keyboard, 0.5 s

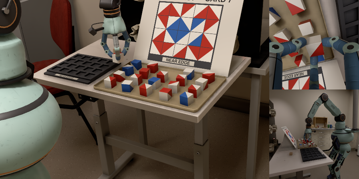R -111 492 1282, 1 100 0, -10 0 99, 35, tips 0 -26 146, 22 12 146, -22 13 146. Base. Camera 1312, -4 45 89, 100 9 0

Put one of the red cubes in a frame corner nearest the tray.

> a103 f11 w11 q5 x15
